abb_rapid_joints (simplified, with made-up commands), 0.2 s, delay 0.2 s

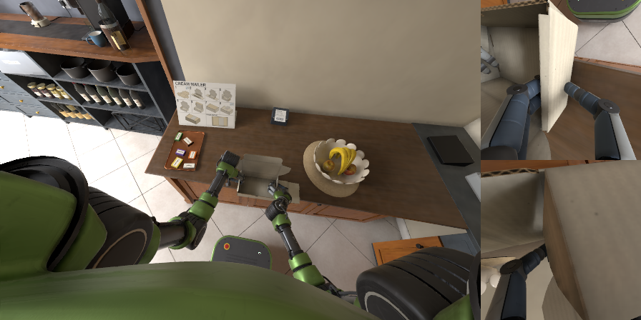R joints -26 -17 90 -60 -55 -20, 490 -127 33, 78 24 -58, -17 97 17, 23, tips 0 -19 145, 12 25 147, -12 17 146. L joints -13 4 85 -12 -92 -76, 479 87 31, 1 -47 -88, -2 88 -47, 6, tips 0 13 142, 12 -10 145, -12 -10 145. Torso joints 764. Base. Camera 99 12 924, 50 9 -86, 18 -98 0
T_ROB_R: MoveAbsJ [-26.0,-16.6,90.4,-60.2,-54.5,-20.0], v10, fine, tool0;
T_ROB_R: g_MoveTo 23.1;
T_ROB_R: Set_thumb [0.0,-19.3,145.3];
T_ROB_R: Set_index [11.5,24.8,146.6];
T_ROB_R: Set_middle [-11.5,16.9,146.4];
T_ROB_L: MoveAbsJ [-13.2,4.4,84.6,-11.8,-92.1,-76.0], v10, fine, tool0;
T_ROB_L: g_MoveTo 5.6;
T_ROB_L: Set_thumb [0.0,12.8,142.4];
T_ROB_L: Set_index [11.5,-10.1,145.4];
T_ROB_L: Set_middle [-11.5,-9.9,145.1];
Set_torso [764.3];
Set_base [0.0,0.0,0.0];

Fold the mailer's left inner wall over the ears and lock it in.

T_ROB_R: MoveAbsJ [-25.1,-20.7,109.5,-41.5,-62.3,-41.6], v400, fine, tool0;
T_ROB_R: g_MoveTo 18.2;
T_ROB_R: Set_thumb [0.0,-19.3,145.4];
T_ROB_R: Set_index [11.5,17.6,146.6];
T_ROB_R: Set_middle [-11.5,18.0,146.4];
T_ROB_L: MoveAbsJ [-13.1,4.4,84.4,-11.7,-91.8,-76.0], v10, fine, tool0;
T_ROB_L: g_MoveTo 0.0;
T_ROB_L: Set_thumb [0.0,7.3,140.5];
T_ROB_L: Set_index [11.5,-3.3,142.5];
T_ROB_L: Set_middle [-11.5,-2.8,142.1];
